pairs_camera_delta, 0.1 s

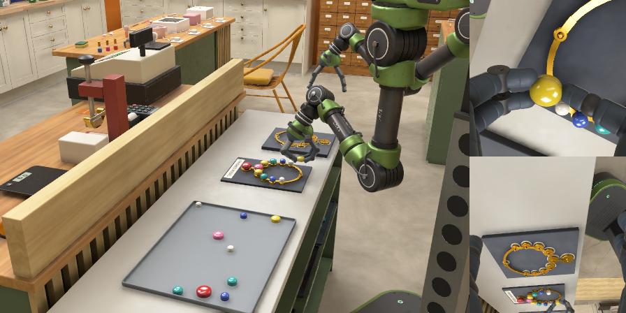R 392 -295 2173, -8 98 17, 95 13 -30, 126, tips 0 -75 146, 12 74 147, -12 74 147. L 227 18 1774, 7 91 41, -99 12 -10, 18, tips 0 18 129, 12 -17 131, -12 -17 131. Base. Camera 1608, 0 -91 -41

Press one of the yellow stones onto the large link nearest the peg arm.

R: position x=+0 y=+0 z=+0 | L: position x=+8 y=-18 z=+25 rotation rx=-0.1 ry=+5.0 rz=+2.2 grip=-15 thumb thumb_x=+0 thumb_y=-5 thumb_z=-2 index index_x=+0 index_y=+4 index_z=-1 middle middle_x=+0 middle_y=+4 middle_z=-1 | base forward=+0 left=+0 turn_left=+0.0
